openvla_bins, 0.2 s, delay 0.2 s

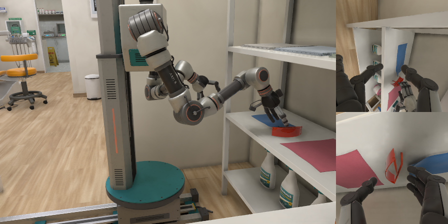R 506 36 1214, 54 80 27, -5 -28 96, 68, tips 0 -44 145, 23 42 147, 0 42 147, -23 42 147. L 251 -85 1441, 77 56 32, 61 -78 -12, 40, tips 0 30 145, 23 -102 129, 0 -28 146, -23 -102 129. Base. Camera 477, -3 -96 -29

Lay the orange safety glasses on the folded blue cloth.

136 140 131 128 127 134 135 128 128 128 128 128 128 128 128 128 128 128 128 128 128 128 128 128 128 82 128 128 128 128 128 128 128 128 128 128 128 128 128 128 128
